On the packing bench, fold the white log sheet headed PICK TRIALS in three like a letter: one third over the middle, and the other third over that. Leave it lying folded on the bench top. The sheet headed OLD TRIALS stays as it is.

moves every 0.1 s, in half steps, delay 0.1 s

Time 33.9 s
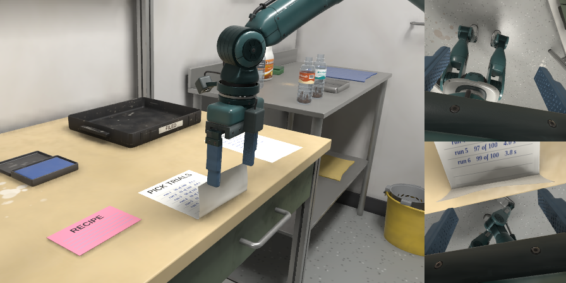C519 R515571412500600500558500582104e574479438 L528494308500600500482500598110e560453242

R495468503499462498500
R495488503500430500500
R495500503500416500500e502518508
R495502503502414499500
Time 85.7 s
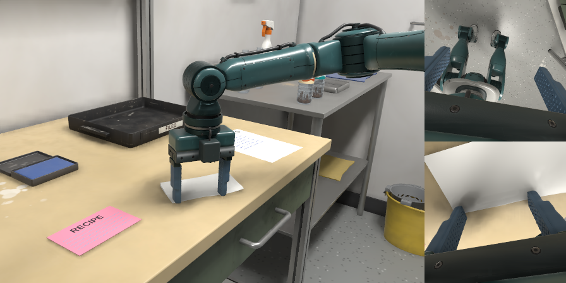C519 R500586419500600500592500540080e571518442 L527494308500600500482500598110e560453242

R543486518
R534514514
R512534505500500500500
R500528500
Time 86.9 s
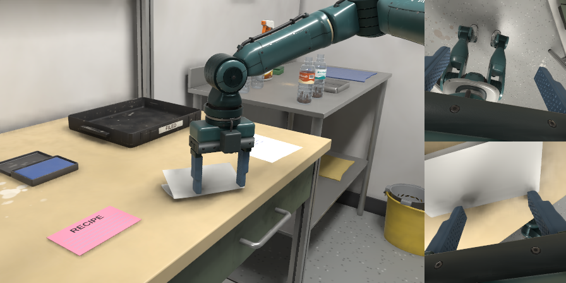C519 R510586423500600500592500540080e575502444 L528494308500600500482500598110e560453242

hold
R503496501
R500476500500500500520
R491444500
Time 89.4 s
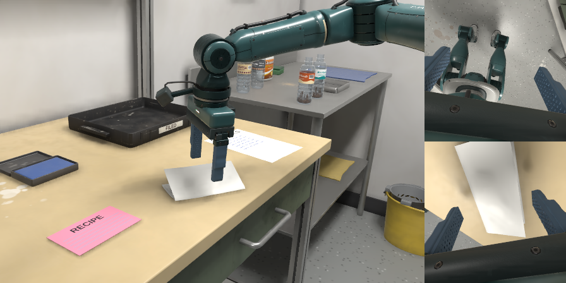C519 R502576429497600506458493590090e575504444 L528494308500600500482500598110e560453242

hold
R500502500
R500512500506500504500
R501524502514500506496
R501530502517500507500
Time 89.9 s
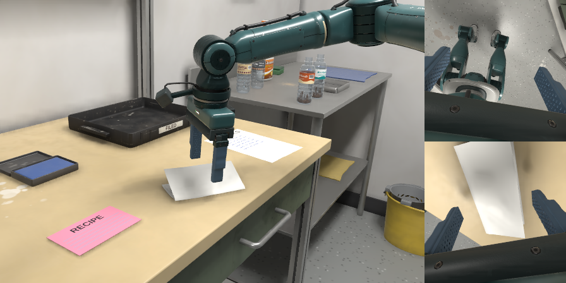C519 R502578429496600508457491590090e575505444 L528494308500600500482500598110e560453242

R498530501515500508496
R498526501509500504500
R500520500503500501494
R503514496
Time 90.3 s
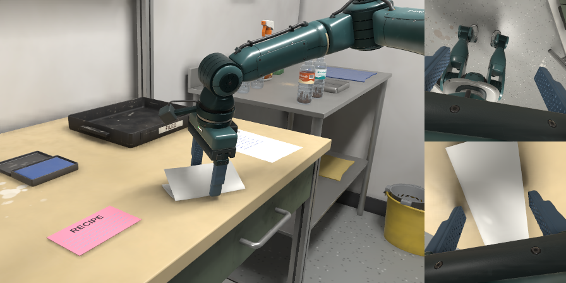C519 R502584429491598518458480588082e574507444 L528494308500600500482500598110e560453242

R504508494500500500492
R504508491
R504506494500500500492
R505508493496500497500
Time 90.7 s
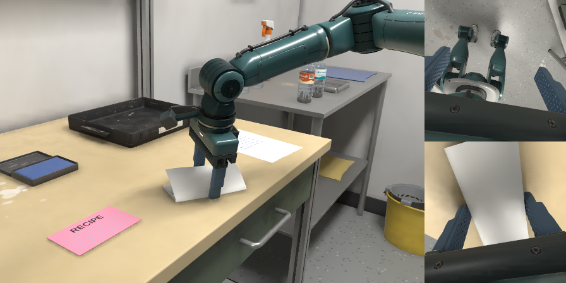C519 R503585428491598518458480589067e574508444 L528494308500600500482500598110e560453242

R503508496496500497494
R504508494495500498500
R503508496496500497500
hold
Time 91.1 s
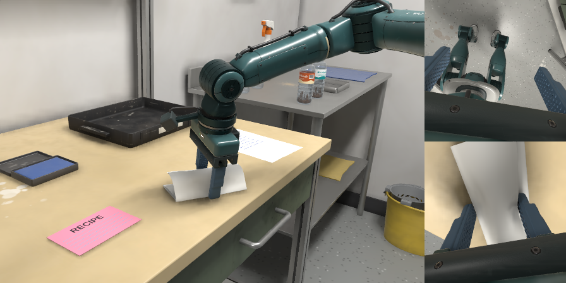C519 R503586427492599515458483589053e574508444 L528494308500600500482500598110e560453242

R503506496
R503506496498500501497
hold
hold
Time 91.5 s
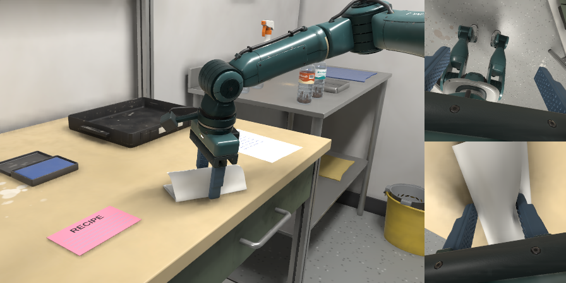C519 R504586426493599514458484589050e574508444 L528494308500600500482500598110e560453242

hold
hold
hold
R503506496498500496497
R503508496495500496494
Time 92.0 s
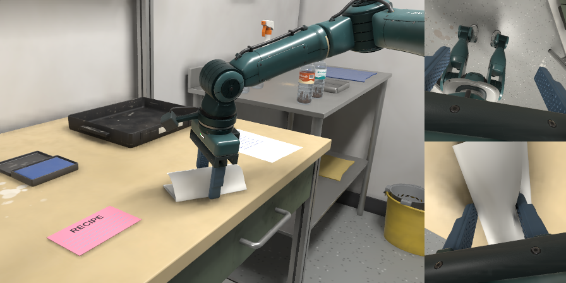C519 R504586426493599514458485589048e574507444 L528494308500600500482500598110e560453242

R503508496495500498500
R502506499497500499503
R500506500
R499504503504500500514
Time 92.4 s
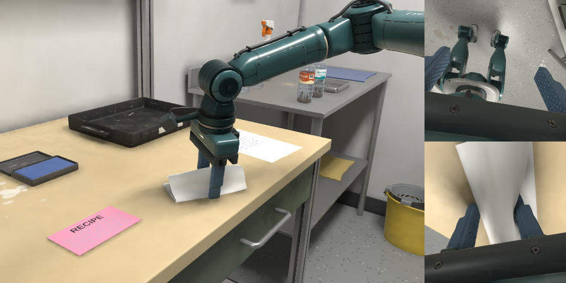C519 R504586426494599511458488590045e574508444 L528494308500600500482500598110e560453242

R498500505509500504500
R498500505509500504516
R497500508508500503500
R498500505505500502520
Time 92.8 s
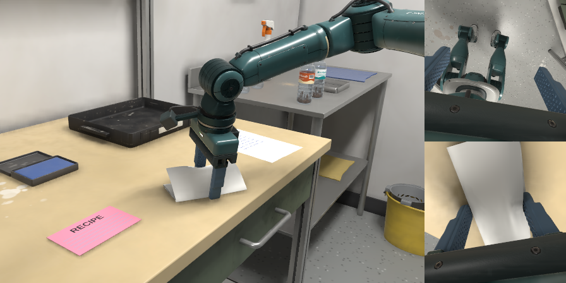C519 R503585428491598517458481589068e574508444 L528494308500600500482500598110e560453242

R496500506
R498502505
hold
R500502500
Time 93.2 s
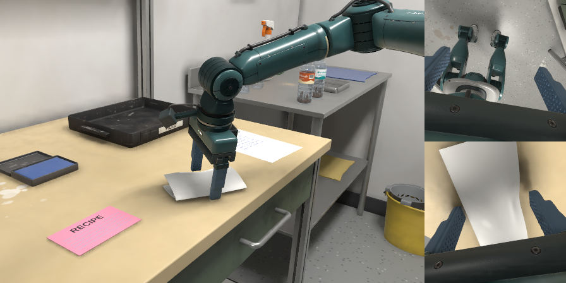C519 R502585429491598518459479589084e574508444 L528494308500600500482500598110e560453242

hold
hold
hold
hold
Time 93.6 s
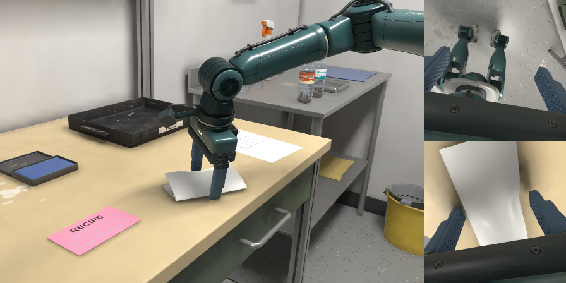C519 R502585429491598518459480589084e574508444 L528494308500600500482500598110e560453242

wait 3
R502480499499498498508
R501456497496498497526
R501434493492500497500
R503422489487500496500
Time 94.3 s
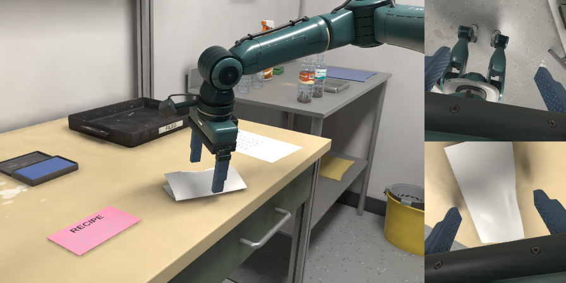C519 R503576429492599515458483589103e575503444 L528494308500600500482500598110e560453242

R508418480486500494500
R512420471486500494500
R518424461486500494500
R519430459487500493500
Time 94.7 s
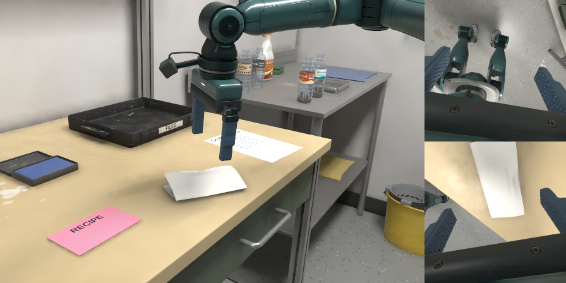C519 R505561424496600506457493590110e577497444 L528494308500600500482500598110e560453242

R516444465490500494500
R512462476494500496500
R507480487
hold
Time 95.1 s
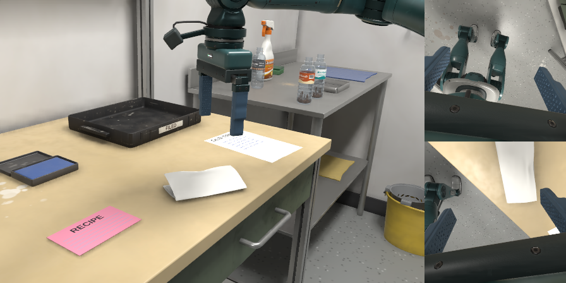C519 R508550418499600500457500590110e579495443 L528494308500600500482500598110e560453242

hold
hold
hold
hold
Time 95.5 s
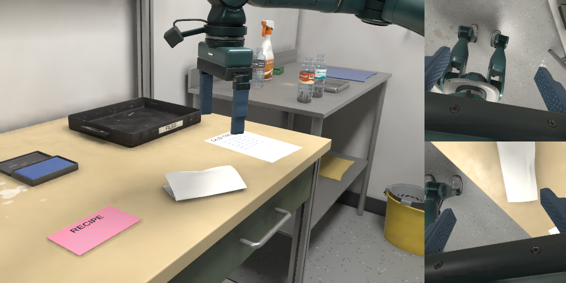C519 R508550417500600500457500590110e579495443 L528494308500600500482500598110e560453242

hold
hold
hold
hold
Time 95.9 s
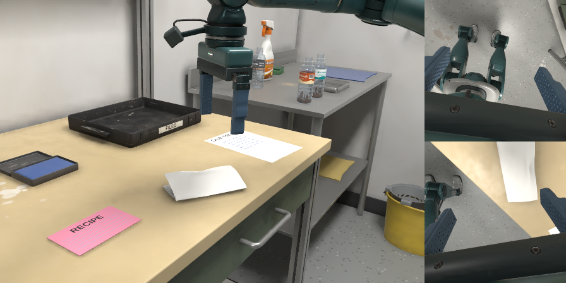C519 R508550417500600500457500590110e579495443 L528494308500600500482500598110e560453242

hold
